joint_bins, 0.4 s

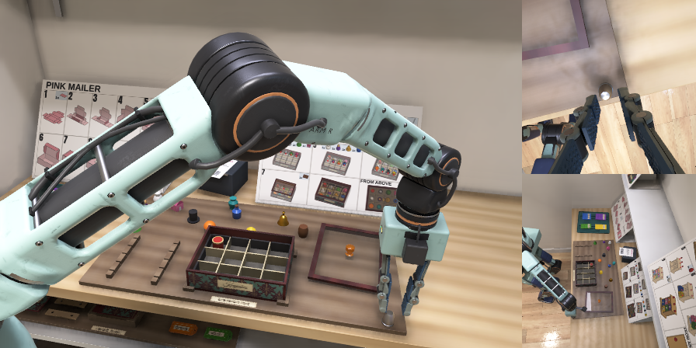R joints 55 52 19 72 -18 59 -44, 473 -424 71, 0 0 -100, 18 -98 0, 28. Torso joints 355. Base. Camera -121 -385 626, 82 31 -48, 36 -93 2

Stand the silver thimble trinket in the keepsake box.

127 128 128 131 128 125 130 51 128 128 128 128
